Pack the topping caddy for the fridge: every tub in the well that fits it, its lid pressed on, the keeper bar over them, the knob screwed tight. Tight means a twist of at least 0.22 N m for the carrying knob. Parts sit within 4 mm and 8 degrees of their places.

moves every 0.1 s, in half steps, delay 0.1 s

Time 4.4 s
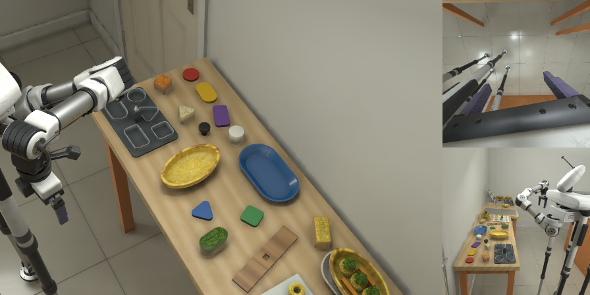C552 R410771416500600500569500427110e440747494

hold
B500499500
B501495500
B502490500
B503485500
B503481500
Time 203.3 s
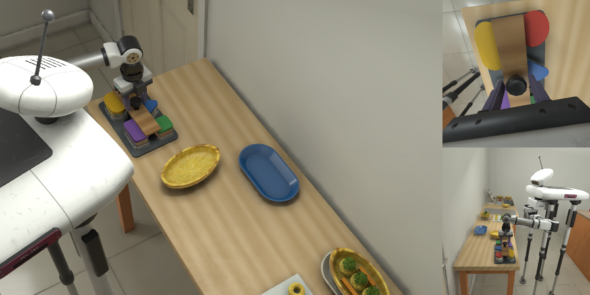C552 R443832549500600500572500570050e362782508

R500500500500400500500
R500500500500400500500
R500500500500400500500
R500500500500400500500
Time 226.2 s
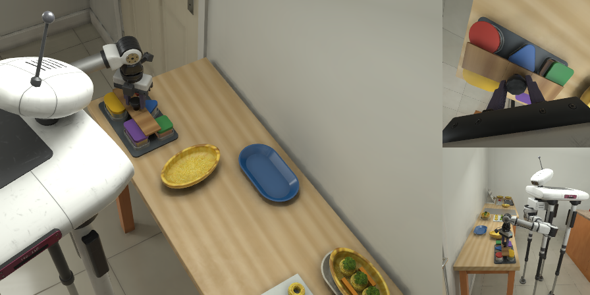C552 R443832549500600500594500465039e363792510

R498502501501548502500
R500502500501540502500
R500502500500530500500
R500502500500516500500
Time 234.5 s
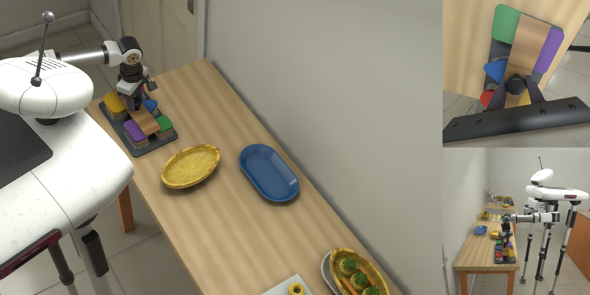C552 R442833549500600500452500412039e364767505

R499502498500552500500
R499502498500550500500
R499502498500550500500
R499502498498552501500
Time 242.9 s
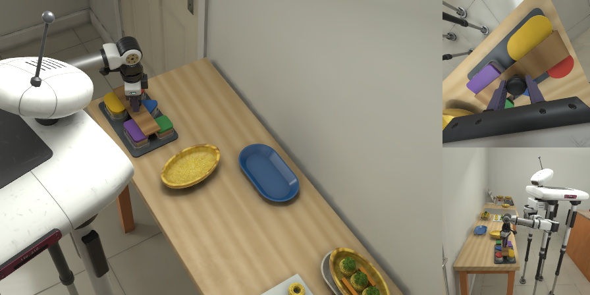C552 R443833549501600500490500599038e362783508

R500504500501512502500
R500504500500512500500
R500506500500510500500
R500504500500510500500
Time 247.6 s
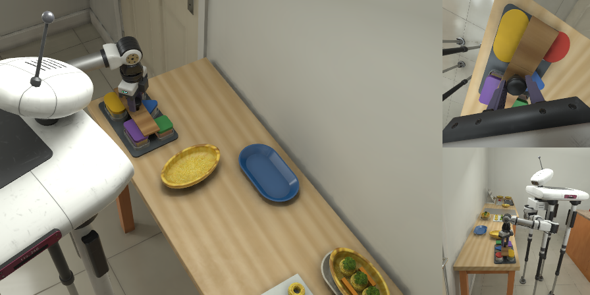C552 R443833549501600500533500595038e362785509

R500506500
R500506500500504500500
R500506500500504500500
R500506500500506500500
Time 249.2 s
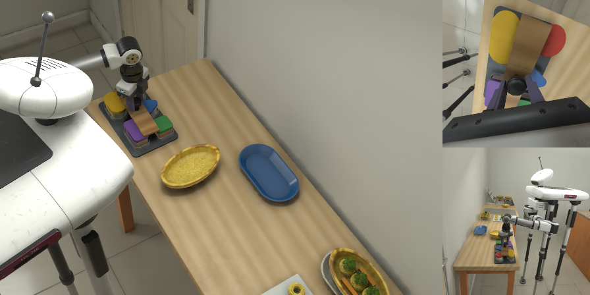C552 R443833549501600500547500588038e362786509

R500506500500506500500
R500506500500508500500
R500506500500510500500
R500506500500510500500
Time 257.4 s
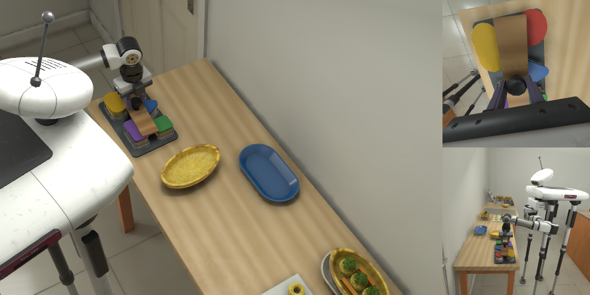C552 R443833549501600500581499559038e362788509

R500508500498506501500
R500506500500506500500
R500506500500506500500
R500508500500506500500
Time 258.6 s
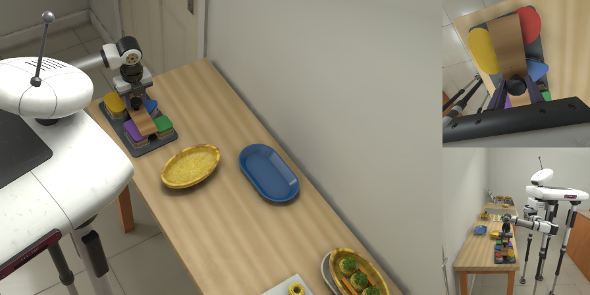C552 R443833549501600500588499548038e362788509

R500506500500512500500
R500506500498512501500
R500508500498514501500
R500506500500514500500
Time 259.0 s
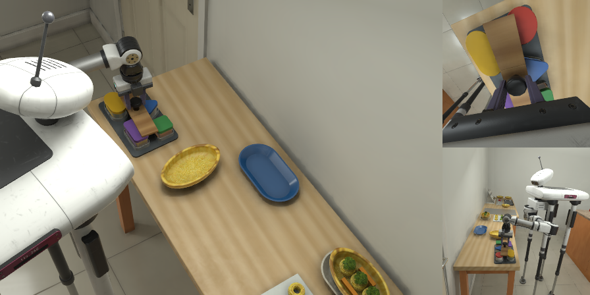C552 R443833549501600500591500542038e362789509

R500506500500512500500
R500508500500512500500
R500508500500512500500
R500506500500510500500
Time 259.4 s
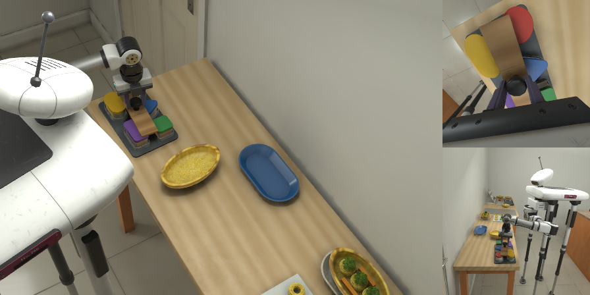C552 R443833549501600500594499535038e362789509

hold
hold
hold
hold
hold
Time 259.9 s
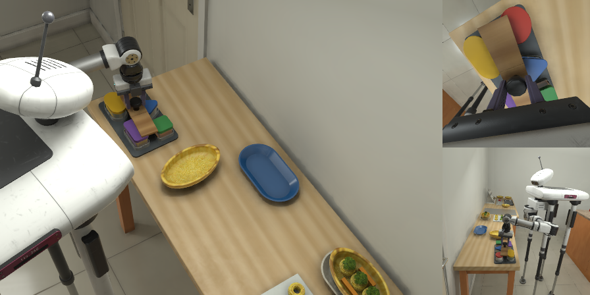C552 R443833549501600500594499533038e362789509

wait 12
R500502500
R500502500498502501524
hold
hold
hold
hold
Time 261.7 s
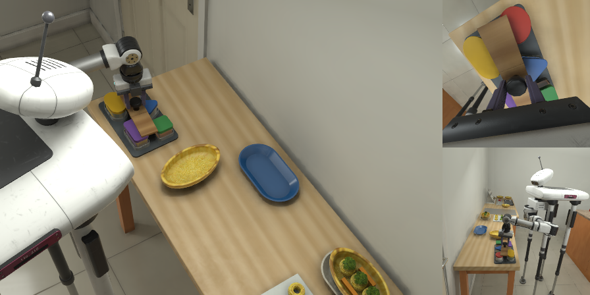C552 R442833549501600500595499532046e362789509

hold
hold
hold
R501486497501500502504
R503470496501500502516e503470501
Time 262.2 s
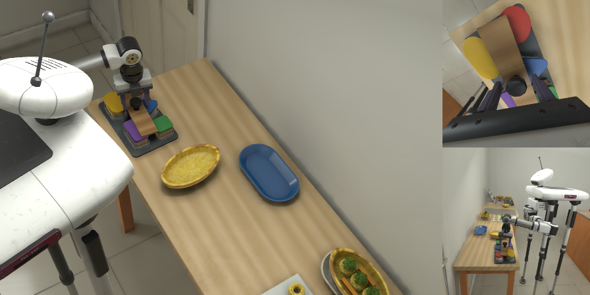C552 R443833549501600500595499532062e362789509

R506450490e503436496
R510432484500500500531e505424493
R510418470e505430488
R510412457498500501527e504416478
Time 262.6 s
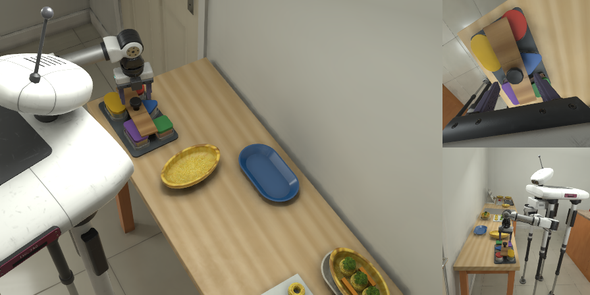C552 R444823547500600500595500532079e363777509

R512422449
R513440446498500501504e504450480
R511460459
R508474476
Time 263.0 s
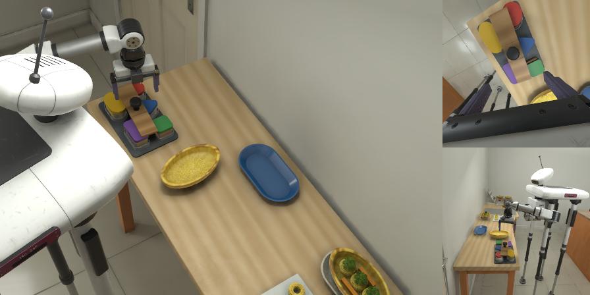C552 R446806536499600500595501532110e364763504

R505488488
hold
hold
hold
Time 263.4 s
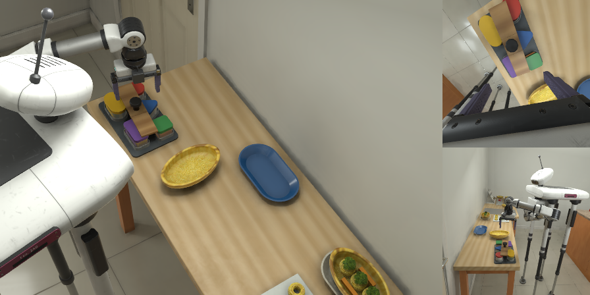C552 R448803533499600499595501532110e364761504

hold
hold
hold
hold
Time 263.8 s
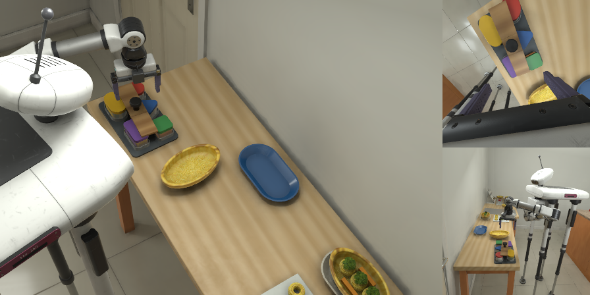C552 R448803533499600499595501532110e364761504

hold
hold
hold
hold
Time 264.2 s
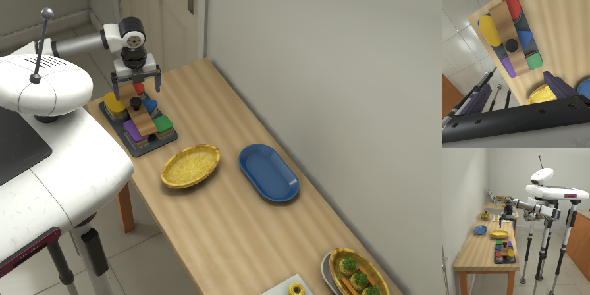C552 R448803533499600499595501532110e364761504

done
